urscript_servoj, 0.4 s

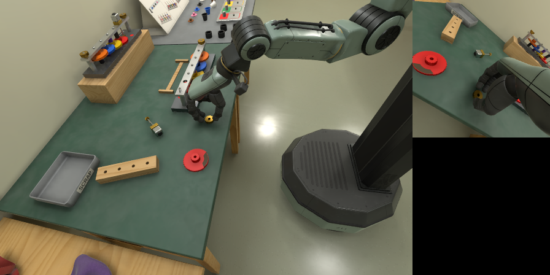R joints -29 11 98 -17 -76 28, 598 237 846, 0 0 -100, 100 0 0, 25, tips 20 35 148, 30 80 149, 8 80 149, -13 49 78. Torso joints 678. Base. Camera 448 663 1310, 24 -58 -78, -97 -20 -15
servoj([-0.5009, 0.1953, 1.7054, -0.3007, -1.3285, 0.4933])
rq_move(199)
set_thumb([0.020, 0.035, 0.148])
set_index([0.030, 0.080, 0.149])
set_middle([0.008, 0.080, 0.149])
set_ring([-0.013, 0.049, 0.078])
set_torso([0.678])
set_base([0.000, 0.000, 0.0000])

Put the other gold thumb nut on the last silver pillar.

servoj([-0.5008, 0.1939, 1.6991, -0.3013, -1.3200, 0.4961])
rq_move(185)
set_thumb([0.020, 0.031, 0.149])
set_index([0.030, 0.082, 0.150])
set_middle([0.008, 0.081, 0.150])
set_ring([-0.013, 0.049, 0.080])
set_base([0.000, 0.000, -0.0002])
